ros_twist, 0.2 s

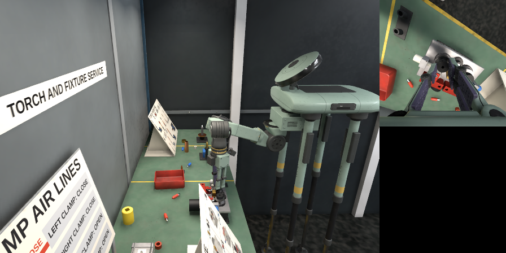R 594 416 122, 0 0 -100, -48 88 0, 25. Base. Camera 712 1342 730, 0 -94 -35, -100 0 -1

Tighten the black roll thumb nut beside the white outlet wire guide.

twist: {linear: {x: 0.002, y: -0.002, z: 0.000}, angular: {x: 0.00, y: 0.00, z: -2.06}}
gripper: {position: 0.019}
cmd_vel: {linear: {x: 0.000, y: 0.000}, angular: {z: 0.00}}
